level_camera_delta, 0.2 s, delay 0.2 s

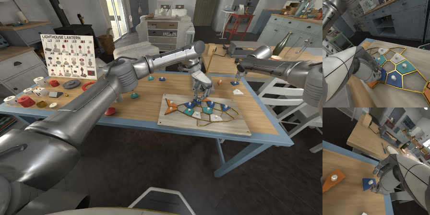R 552 409 691, 4 100 5, 49 -7 87, 35, tips 14 25 134, 26 76 135, 6 76 135, -11 43 71. L 209 396 459, -3 99 -13, -83 5 56, 2, tips 17 -39 134, 26 -59 136, 7 -57 136, -11 -47 60. Base. Head 7 45. Camera 441, 0 72 70, 100 0 0

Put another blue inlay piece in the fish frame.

R500500500500500500501t500500500r500500500 L501502500501500500498t499488496i498507497m499506497r500500500 B500500500
